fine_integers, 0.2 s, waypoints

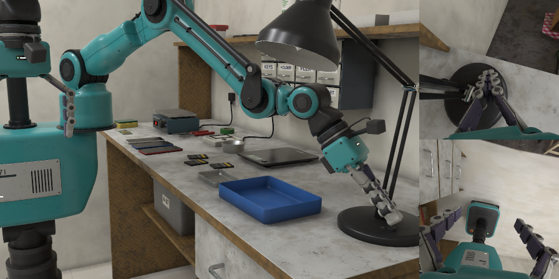R 528 4 191, 0 0 -100, 0 -100 0, 116. L 779 587 50, 56 32 -76, 50 -87 0, 0. Camera 1289 -19 330, -89 42 -19, 43 90 0
52844,353,19113,31396,-8,-29,11600,77923,58723,5038,-27002,-7198,-9855,0

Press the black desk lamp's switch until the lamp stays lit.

52839,352,19117,31403,-12,-8,11598,77933,58634,4594,-27001,-7196,-9855,75
